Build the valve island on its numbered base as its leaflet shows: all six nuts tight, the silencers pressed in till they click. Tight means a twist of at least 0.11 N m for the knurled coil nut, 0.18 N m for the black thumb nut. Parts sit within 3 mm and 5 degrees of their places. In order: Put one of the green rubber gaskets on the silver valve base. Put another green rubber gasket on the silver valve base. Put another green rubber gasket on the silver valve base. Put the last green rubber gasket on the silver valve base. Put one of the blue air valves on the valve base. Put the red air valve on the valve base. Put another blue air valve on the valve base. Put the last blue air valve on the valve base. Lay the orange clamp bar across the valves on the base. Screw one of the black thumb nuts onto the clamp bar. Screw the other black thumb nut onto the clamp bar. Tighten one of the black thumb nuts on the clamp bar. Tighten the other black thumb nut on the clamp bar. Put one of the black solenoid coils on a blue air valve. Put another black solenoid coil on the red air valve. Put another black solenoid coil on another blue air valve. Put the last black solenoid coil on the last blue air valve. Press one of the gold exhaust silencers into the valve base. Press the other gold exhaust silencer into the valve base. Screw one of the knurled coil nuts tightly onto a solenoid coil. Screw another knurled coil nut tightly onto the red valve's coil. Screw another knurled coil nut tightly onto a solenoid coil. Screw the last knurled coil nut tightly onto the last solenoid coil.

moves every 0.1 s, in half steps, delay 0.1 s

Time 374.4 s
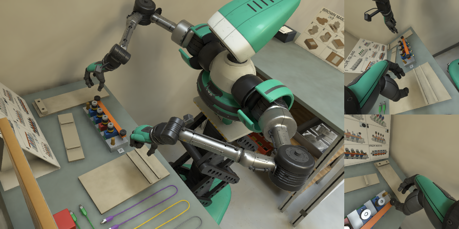C543 R452695499500600499412501548029t515525624i524569625m507569625r490540566l479539559e496641573 L509696414499600501573501431034t515477624i523429625m506429625r490460566l479461560e603640366

R495466548
R497486521
R500496506
hold
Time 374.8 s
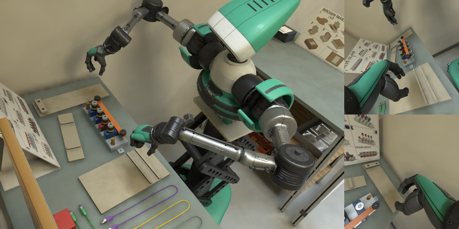C543 R451689508501600499412501548029t515525624i524569625m507569625r490540566l479539559e500643578 L509696414499600501573501431034t515477624i523429625m506429625r490460566l479461560e603640366

hold
hold
hold
hold
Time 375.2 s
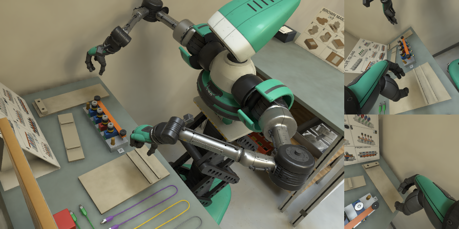C543 R451689508501600499412501548029t515525624i524569625m507569625r490540566l479539559e499643578 L509696414499600501573501431034t515477624i523429625m506429625r490460566l479461560e603640366

hold
hold
hold
hold
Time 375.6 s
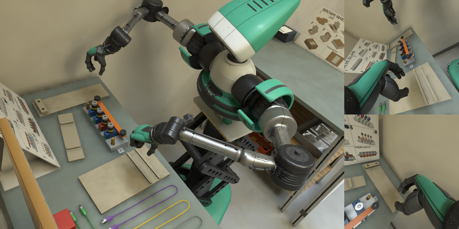C543 R451689508501600499412501548029t515525624i524569625m507569625r490540566l479539559e499643578 L509696414499600501573501431034t515477624i523429625m506429625r490460566l479461560e603640366

done
